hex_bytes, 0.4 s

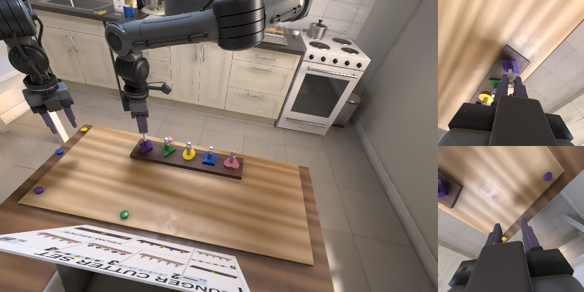R -427 446 506, 0 100 0, -76 0 -65, 42. L -206 474 562, 0 100 0, -27 0 96, 16. Base. Camera 604, 8 69 72, 99 -11 0

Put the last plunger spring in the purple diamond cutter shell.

8008008008008008008CE8137EF83C800800800E88800800800
